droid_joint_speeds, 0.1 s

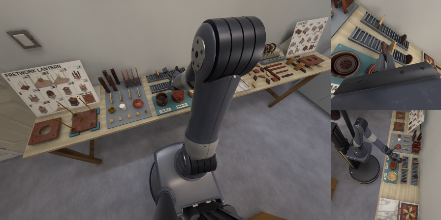R joints 2 24 113 6 -10 -61, 562 -17 966, 79 -4 -62, 49 -58 65, 8. Torso joints 474. Base. Head -12 57. Camera 9 139 1486, 53 -11 -84, -20 -98 0

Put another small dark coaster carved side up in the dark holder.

[-0.18, -0.01, 0.37, -0.03, -0.64, -0.44, 1.00, 0.000, 0.000, 0.000, 0.00, 0.00, 0.00]
